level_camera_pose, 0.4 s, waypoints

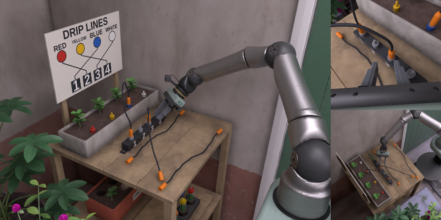R -24 706 1177, -68 70 -20, -29 0 96, 34. Base. Camera 790, 0 50 86, 100 -1 0
R494677544432570480471500596034 B500500500

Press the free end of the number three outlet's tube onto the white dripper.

R500674524448585502506501600035 B500501500
